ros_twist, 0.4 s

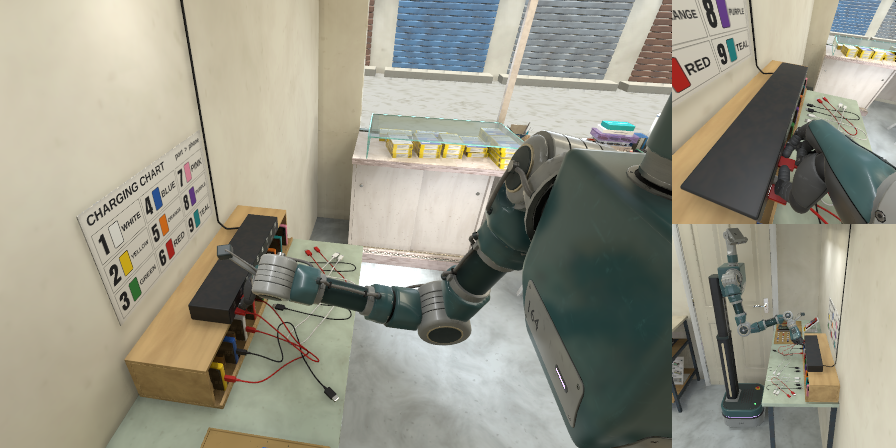R 553 -307 129, 51 3 -86, -4 -100 -5, 4, tips 15 34 106, 18 60 109, 7 45 63, -10 43 56, -22 42 51. Base. Camera 291 279 731, 9 -84 -54, -99 -12 3

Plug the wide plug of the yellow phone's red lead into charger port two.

twist: {linear: {x: -0.015, y: 0.001, z: 0.027}, angular: {x: 0.00, y: 0.00, z: 0.00}}
gripper: {position: 0.006}
thumb: {thumb_x: -0.012, thumb_y: -0.046, thumb_z: 0.023}
index: {index_x: -0.010, index_y: 0.050, index_z: 0.030}
middle: {middle_x: 0.000, middle_y: 0.000, middle_z: 0.000}
ring: {ring_x: 0.000, ring_y: 0.000, ring_z: 0.000}
little: {little_x: 0.000, little_y: 0.000, little_z: 0.000}
cmd_vel: {linear: {x: 0.001, y: 0.000}, angular: {z: 0.002}}
